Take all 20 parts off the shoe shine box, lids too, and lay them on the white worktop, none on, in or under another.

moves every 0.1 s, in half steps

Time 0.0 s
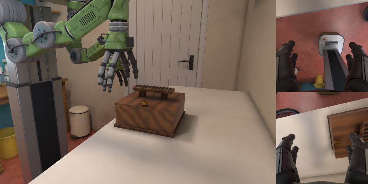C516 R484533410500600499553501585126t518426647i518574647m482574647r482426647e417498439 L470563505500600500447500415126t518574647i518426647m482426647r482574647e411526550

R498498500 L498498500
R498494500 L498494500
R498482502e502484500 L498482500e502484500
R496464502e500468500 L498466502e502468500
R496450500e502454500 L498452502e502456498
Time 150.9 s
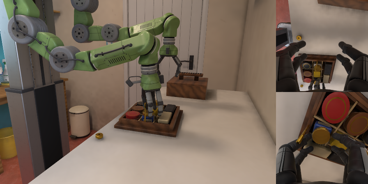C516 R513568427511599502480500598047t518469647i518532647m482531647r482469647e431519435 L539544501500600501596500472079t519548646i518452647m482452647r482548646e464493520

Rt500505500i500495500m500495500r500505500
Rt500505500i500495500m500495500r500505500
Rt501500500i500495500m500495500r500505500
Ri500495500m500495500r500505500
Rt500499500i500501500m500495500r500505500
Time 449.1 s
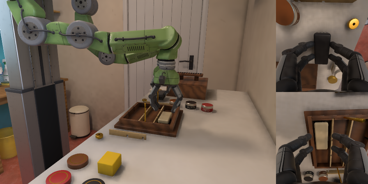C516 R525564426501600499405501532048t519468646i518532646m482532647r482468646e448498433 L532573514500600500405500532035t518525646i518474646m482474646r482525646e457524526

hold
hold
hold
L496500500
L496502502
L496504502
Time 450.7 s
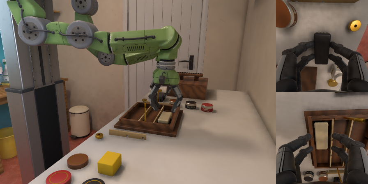C516 R525564426501600499405501532048t519468646i518532646m482532647r482468646e448498434 L532576513500600500405500532035t518525646i518474646m482474646r482525646e456525526

L497504499
L497498499
hold
hold
hold
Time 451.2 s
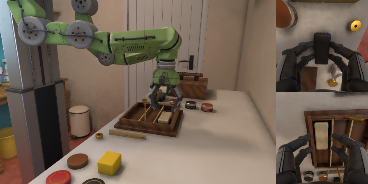C516 R525564426501600499405501532048t519468646i518532646m482532647r482468646e448498434 L532576513500600500405500532035t518525646i518474646m482474646r482525646e456525526

hold
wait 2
R497504499
R497508499
R497510499
R497508499
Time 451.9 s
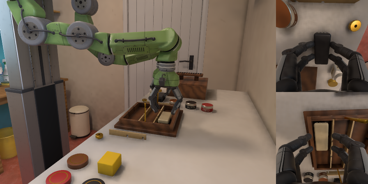C516 R525566426500600499405501532048t519468646i518532646m482532647r482468646e448498433 L532576513500600500405500532035t518526646i518474646m482474646r482525646e456525526

R497508499
R497510499
R497510499
R497510497
R497510499
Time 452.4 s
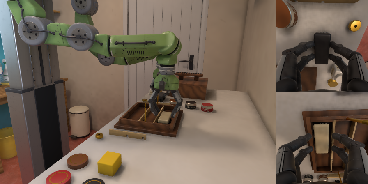C516 R525569425501600499405501532048t519468646i518532646m482532647r482468646e449499433 L532576513500600500405500532035t518526646i518474646m482474646r482525646e456525526

R497510499
R498506501
R496506500
R496504502
R498504501
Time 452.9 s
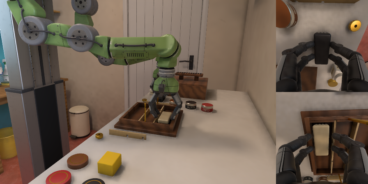C516 R525571426501600499405501532048t519468646i518532646m482532647r482468646e448500433 L532576513500600500405500532035t518525646i518474646m482474646r482525646e456525526

R500502500
R497504499
hold
R496504500
R498504501
R496506502
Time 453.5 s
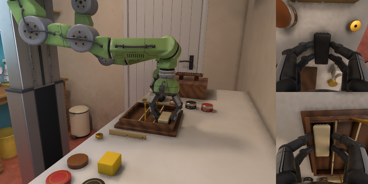C516 R526572425501600499405501532048t519468646i518532646m482532647r482468646e449501433 L532576513500600500405500532035t518526646i518474646m482474646r482525646e456525526

R496498500
Rr500499501
Rr500500501
hold
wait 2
Rt500505500i500495500m500495500r500505500
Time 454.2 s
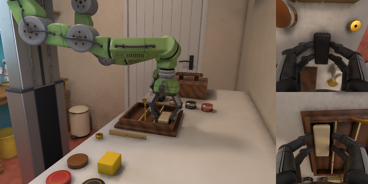C516 R525572425501600499405501532048t519468646i518532646m482532647r482468647e449501433 L532576513500600500405500532035t518525646i518474646m482474646r482525646e456525526

hold
Rt500505500i500495500m500495500r500505500
Rt500505500i500495500m500495500r500505500
Ri500495500m500495500r500505500
Rt500499500i500501500m500501500r500506500
Rt500503499i500497499m500497499r500504499
Rt500507498i500491497m500491497r500508497
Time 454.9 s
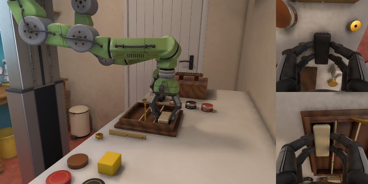C516 R525572425501600499405501532036t519474646i518526646m482526646r482474647e449501433 L532576513500600500405500532035t518526646i518474646m482474646r482525646e456525526

Rt500508498i500488497m500488497r500510497
hold
R498498501
R498496501i500490498 Lt500496499i500505499m500505499r500495499
R498494501 Lt500501500i500501500m500501500r500499500
R497490499 Li500499500m500499500r500501500
R497486499 Lt500501500i500498500m500498500r500502500
